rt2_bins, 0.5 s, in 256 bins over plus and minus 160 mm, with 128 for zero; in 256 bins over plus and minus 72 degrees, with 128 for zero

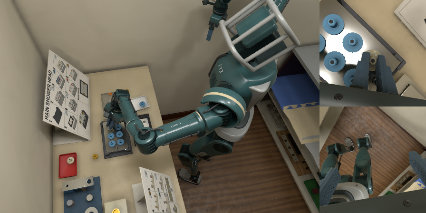R 249 -251 347, 0 0 -100, 0 -100 0, 110. L 517 372 68, 15 43 -89, 95 -31 1, 12. Base. Camera 90 779 1195, 19 -48 -85, -89 -46 6

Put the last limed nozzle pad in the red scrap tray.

0 128 128 128 128 128 128 0 141 188 148 128 128 112 237 128 128 128
